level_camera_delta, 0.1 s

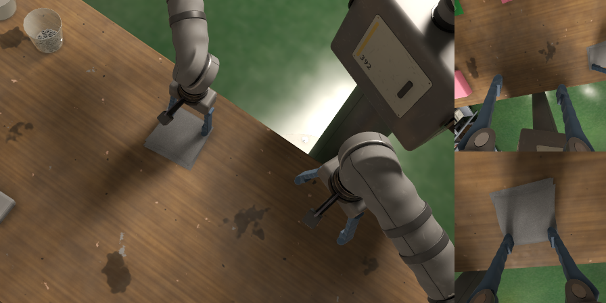R 42 1235 548, -1 100 0, -86 0 50, 80. L 296 1003 273, 0 100 0, -55 0 83, 124. Camera 1261, 10 93 35, 99 -11 0

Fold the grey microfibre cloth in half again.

R499468500501500500540 L500500500
